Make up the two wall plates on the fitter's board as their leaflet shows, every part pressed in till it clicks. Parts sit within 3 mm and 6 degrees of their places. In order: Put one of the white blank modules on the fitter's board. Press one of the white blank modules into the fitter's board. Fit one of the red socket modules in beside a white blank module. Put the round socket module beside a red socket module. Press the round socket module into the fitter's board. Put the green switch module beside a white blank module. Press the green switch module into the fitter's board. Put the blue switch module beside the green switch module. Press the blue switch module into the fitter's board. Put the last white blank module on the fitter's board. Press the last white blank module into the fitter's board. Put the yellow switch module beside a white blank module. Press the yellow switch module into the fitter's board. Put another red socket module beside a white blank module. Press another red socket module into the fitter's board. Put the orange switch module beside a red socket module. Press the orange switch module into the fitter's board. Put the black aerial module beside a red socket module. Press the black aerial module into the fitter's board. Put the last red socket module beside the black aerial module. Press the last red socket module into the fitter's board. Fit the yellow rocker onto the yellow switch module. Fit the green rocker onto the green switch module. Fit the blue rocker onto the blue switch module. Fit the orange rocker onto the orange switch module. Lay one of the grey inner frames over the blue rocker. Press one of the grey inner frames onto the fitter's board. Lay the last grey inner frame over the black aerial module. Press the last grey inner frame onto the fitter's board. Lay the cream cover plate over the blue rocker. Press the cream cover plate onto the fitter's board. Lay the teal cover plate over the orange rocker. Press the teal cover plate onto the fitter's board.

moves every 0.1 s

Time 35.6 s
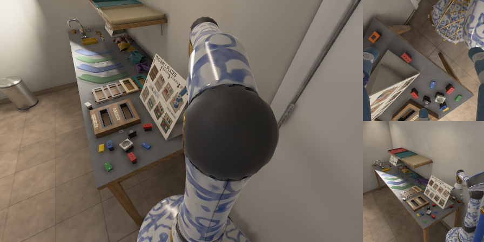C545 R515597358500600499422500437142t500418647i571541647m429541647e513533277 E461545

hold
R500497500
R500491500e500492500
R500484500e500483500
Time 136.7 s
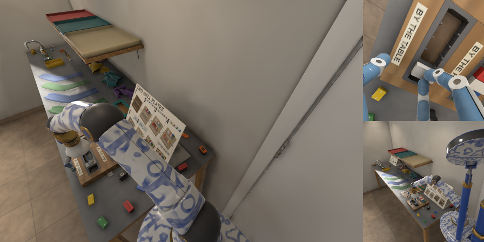C545 R391670349500600500578500563039t500437647i509505647m491505647e455569314 E461545

R500507499
R500508499
R500510499i500501501m499501501
R500511499i501502501m499502502
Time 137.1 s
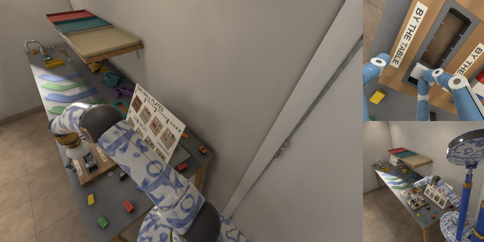C545 R391672349500600501578500563038t500437647i508504646m492504646e454570315 E461545

R500511499i501503502m498503502
Ri502504502m498504503
Rm497504503
hold
R500508500
R500507500
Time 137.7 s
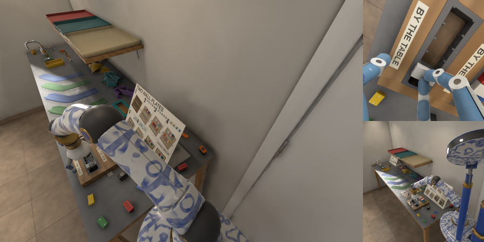C545 R390672349500600501578500563038t500437647i508505646m493505646e453570315 E461545

R500500500
R500492500
R501486500i500499500m498499500
R501484500
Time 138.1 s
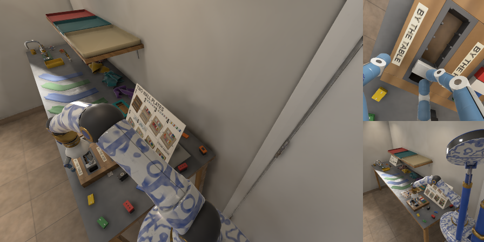C545 R391668348500600500578500563041t500437647i509507648m490506648e455569314 E461545

R500491500m501498498
hold
Rm501500500
R500499500
Rt500515500i507504500m493504500
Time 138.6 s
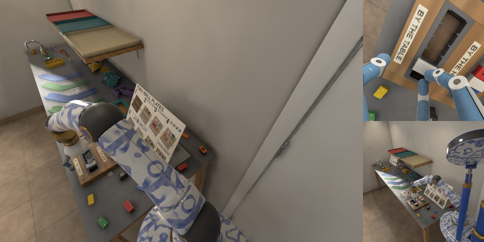C545 R391667348500600500578500563040t500437647i509505647m491505647e455568314 E461545

Rt500522500
Ri508504500m493504500
Ri510505501m492505499
Ri510506501m492505500
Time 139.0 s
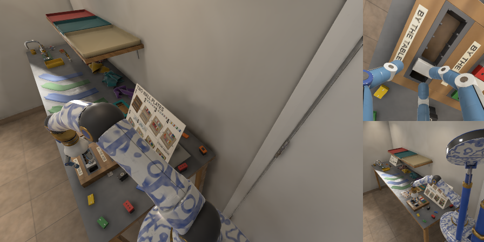C545 R391667348500600500578500563038t500458647i517510647m484509646e455568314 E461545

Ri511506501m491505500
Ri511507501m489506501
Ri512507501m489506501
Ri512507500m489507500
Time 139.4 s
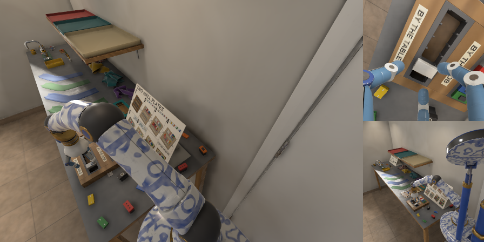C545 R391667348500600500578500563057t500458647i531518649m472516647e455568314 E461545

Ri511507499
Ri511506499
Ri511506498m498501500
hold
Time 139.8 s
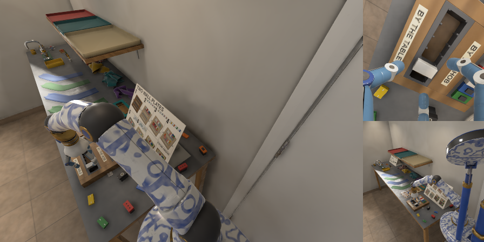C545 R391667348500600500578500563072t500458647i544525648m465521647e455568314 E461545

R501499501i505503499
R507493507
R514485514501500500500
R521477521502500500500e518486505
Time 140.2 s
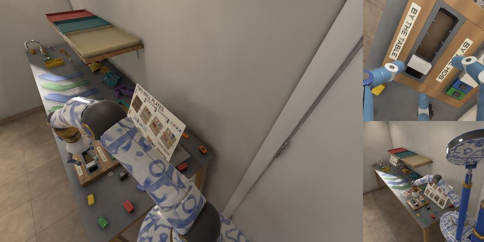C545 R394664352500600501578499563076t500458647i548528647m464521647e458565314 E461545

R526472526503501499500
R528470529503501499500
R529469530503500499500
R530469531504501500500
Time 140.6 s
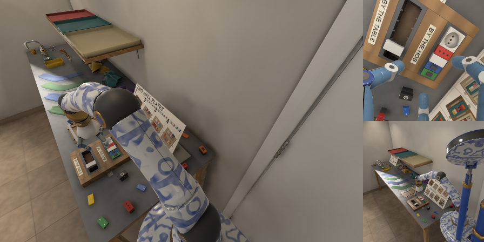C545 R406651364500600506578496563076t500458647i548528647m464521647e467558316 E461545

R530470531504501500500
R530469531503501499500
R529470531503501499500
R530471532503501500500
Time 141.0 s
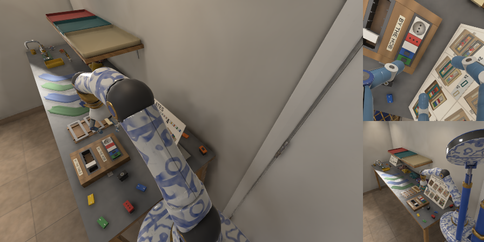C545 R419637378500599511579493561076t500458647i548528647m464521647e475553316 E461545

R530471532504501500500
R530472533504500500500
R530474533503500500500
R531475534503501500500
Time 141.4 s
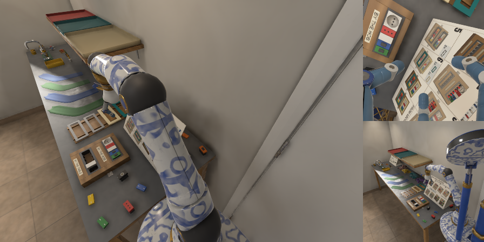C545 R432625393500599516579491560076t500458647i548528647m464521647e481552318 E461545

R531476535504501500500
R531478535504500501500
R531481536504500501500
R532484538504499501500
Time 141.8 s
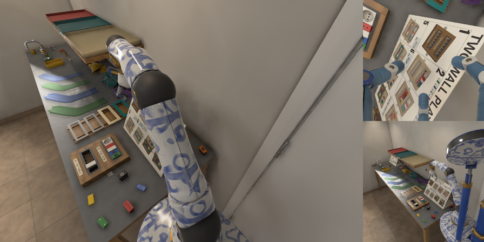C545 R446615408499598521580489559076t500458647i548528647m464521647e486554324 E461545

R532487539505498501500
R533492540505498501500e514513522
R532498541505498501500e514518524
R530508542505497501500
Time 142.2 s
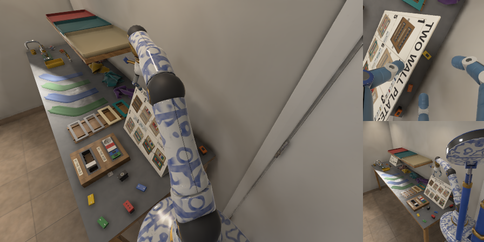C545 R460612427496596527578486561076t500458647i548528647m464521647e491561334 E461545

R526517539505497501500
R519528535504497501500
R510539528502499502500
R501547520500502503500
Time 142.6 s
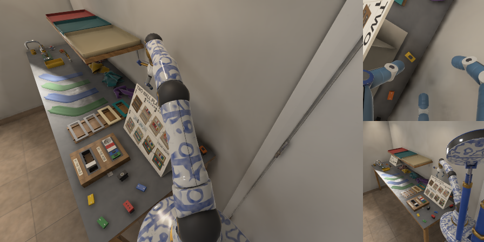C545 R468624442493595530576485563076t500458647i548528647m464521647e494572344 E461545

R495550512498504504500
R492551506497506503500
R491552504497507503500
R495552501497504502500
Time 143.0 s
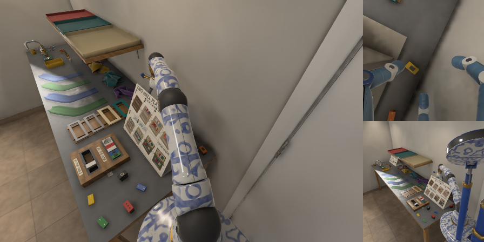C545 R466646445491596527582492557076t500458647i548528647m464521647e493583350 E461545

R500551499498500500500
R505548499501495497500
R509544499502491496500
R511532499502490496500
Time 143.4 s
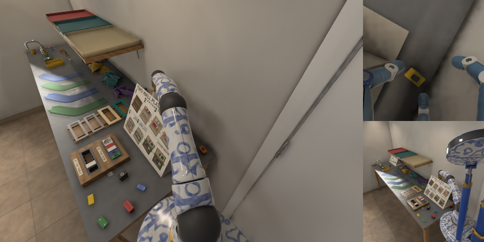C545 R468668445492596526577490562076t500458647i548528647m464521647e493588352 E461545

R509520499502492497500
R505510499501496498500
hold
hold
